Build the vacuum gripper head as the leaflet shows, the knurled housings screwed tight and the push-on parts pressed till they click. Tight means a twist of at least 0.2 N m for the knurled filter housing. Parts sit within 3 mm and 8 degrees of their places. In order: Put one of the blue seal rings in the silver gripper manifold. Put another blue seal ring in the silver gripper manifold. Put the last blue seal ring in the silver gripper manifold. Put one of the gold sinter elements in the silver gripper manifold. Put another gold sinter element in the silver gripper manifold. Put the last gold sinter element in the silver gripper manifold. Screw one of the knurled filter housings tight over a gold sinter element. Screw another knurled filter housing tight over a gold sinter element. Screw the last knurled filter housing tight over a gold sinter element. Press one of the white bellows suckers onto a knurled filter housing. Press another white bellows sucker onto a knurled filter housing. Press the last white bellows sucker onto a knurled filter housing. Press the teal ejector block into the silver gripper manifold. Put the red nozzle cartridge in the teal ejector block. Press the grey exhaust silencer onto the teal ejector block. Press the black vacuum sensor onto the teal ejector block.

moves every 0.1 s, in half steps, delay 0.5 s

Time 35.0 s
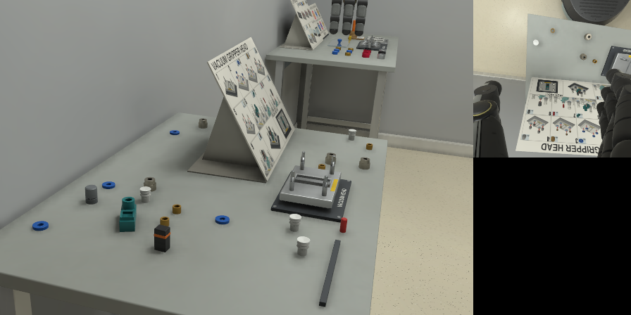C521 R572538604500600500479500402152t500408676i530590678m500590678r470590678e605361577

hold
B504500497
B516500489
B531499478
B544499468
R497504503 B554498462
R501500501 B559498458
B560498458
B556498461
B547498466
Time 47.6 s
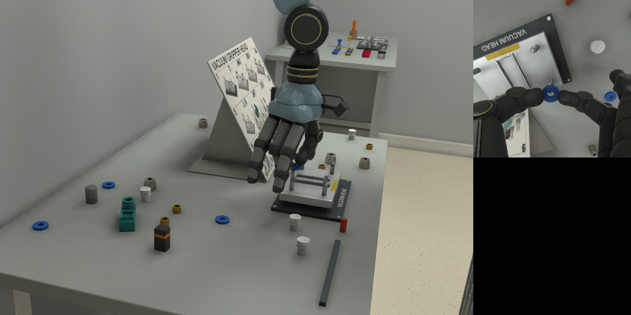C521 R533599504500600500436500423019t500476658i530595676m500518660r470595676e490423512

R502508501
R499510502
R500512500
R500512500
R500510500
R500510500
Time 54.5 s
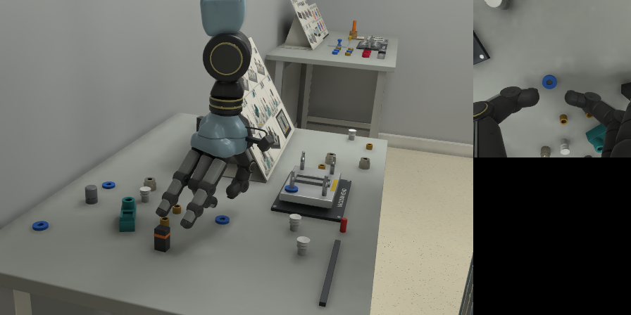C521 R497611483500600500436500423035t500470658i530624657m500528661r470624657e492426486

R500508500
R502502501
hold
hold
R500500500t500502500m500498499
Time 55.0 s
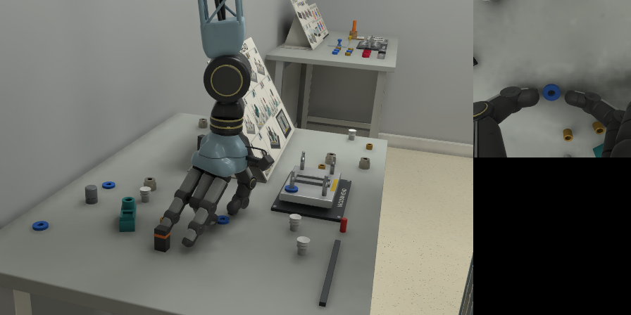C521 R498620483500600500436500423035t500470658i530624657m500528661r470624657e492435486

R500502500t500505501m500494500
Rt500508500m500491500
Rt500509500m500495500
Rt500503500m500495500
Rt500499499m500496498
Ri500498501m500494497r500498501
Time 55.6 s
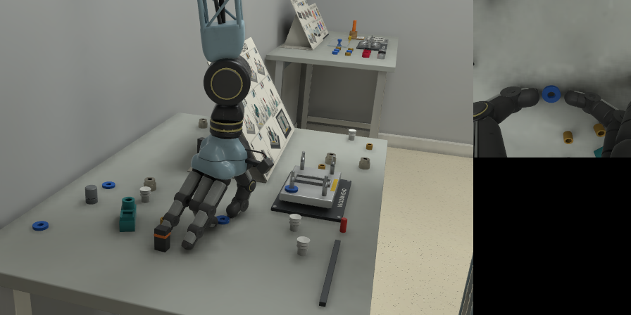C521 R497621483500600500436500423034t500470658i530624657m500527660r470624657e491436487

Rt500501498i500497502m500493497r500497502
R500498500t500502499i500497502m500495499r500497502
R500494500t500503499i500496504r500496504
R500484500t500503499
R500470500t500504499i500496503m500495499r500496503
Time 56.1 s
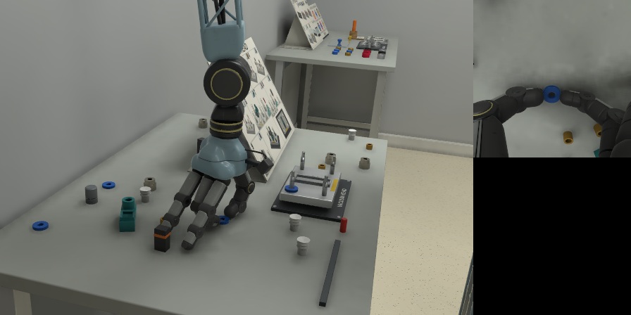C521 R497621483500600500436500423021t500476658i530624657m500520660r470624658e491436486

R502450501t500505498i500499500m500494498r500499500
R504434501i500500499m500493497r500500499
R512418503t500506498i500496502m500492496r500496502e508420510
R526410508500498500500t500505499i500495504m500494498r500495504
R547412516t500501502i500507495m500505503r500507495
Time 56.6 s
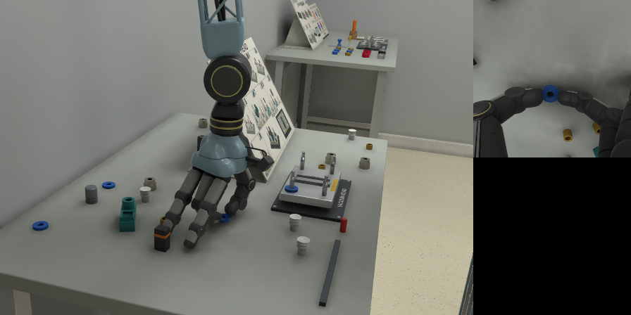C521 R498619483500600500436500423019t500475657i530619662m500518660r470619662e492435486

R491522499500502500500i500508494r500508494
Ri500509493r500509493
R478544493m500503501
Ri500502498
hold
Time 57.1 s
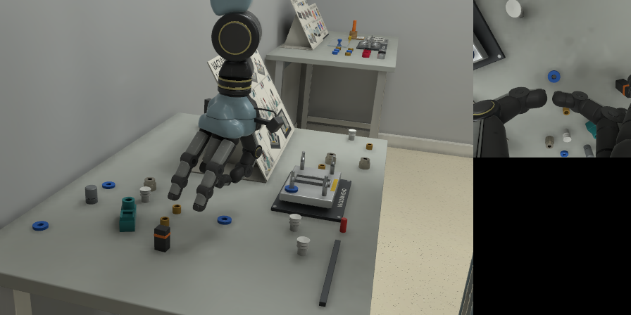C521 R501599484499600500437499422005t500481656i530614665m500510657r470614665e493417488

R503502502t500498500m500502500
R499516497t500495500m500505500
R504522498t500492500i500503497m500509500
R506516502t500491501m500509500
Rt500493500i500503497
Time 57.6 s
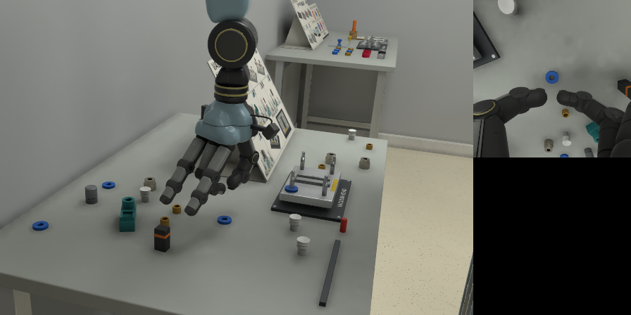C521 R499605484499600500436500423013t500481658i530624658m500517660r470625657e493420488

hold
Ri500503497
Ri500503497m500501500
R498506499i500503497
R494518498499500497500i500503497
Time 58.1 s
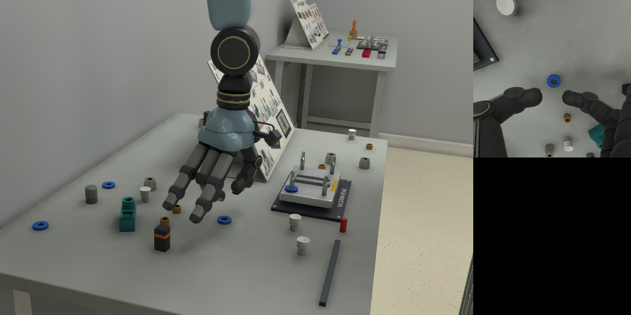C521 R500608484499600500436500423030t500473658i530620661m500526660r470625657e492423488

R494530498
R498538499
R501540498
R500538500
R500530500i500506495
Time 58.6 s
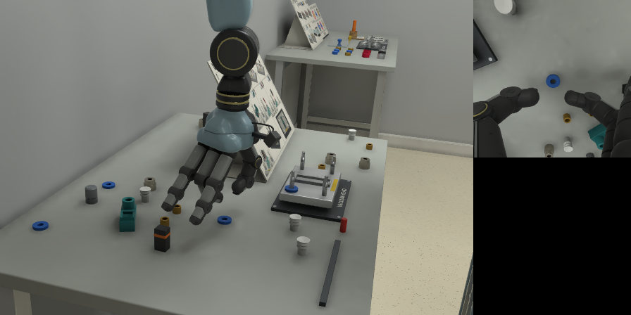C521 R499609484500600500436500423035t500470658i530617664m500528660r470625657e492424488

R502520501
R502512501
R500504500i500505496
Ri500505496
Ri500505496
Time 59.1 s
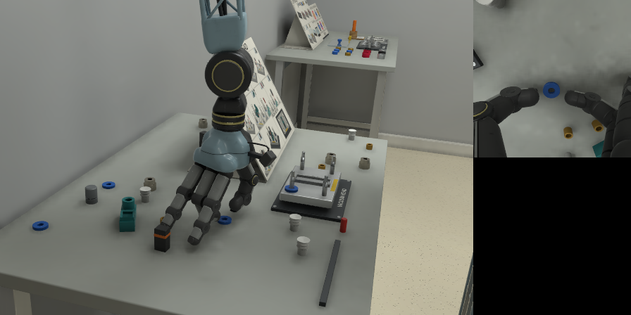C521 R499618483501600500436500423035t500469658i530616665m500528660r470625657e491433487

Ri500504496
R500502500t500504500m500496500
Rt500507500i500502498m500493500
R499502502t500510500
Rt500503500m500495500
